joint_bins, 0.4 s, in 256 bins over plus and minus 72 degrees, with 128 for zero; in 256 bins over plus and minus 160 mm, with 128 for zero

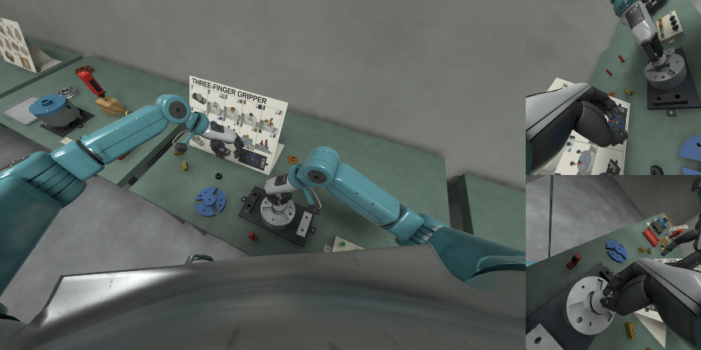R joints 22 28 -46 121 42 -82 -12, 320 -75 124, -5 -14 -99, 35 93 -14, 3, tips 16 36 124, 24 53 126, 6 55 126. L joints 62 31 -70 83 87 -60 -40, 483 82 174, 0 -1 -100, -16 99 0, 30, tips 15 -24 124, 24 -69 125, 6 -70 125. Torso joints 459. Base. Camera 96 -5 651, 53 -4 -85, -8 -100 0

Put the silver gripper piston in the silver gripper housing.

127 128 127 126 127 130 127 0 128 128 128 128 128 128 128 128 128 128 128 128 128 128 128 128 81 128 128 128 128 128 128 128 128 128 128 128 128 128
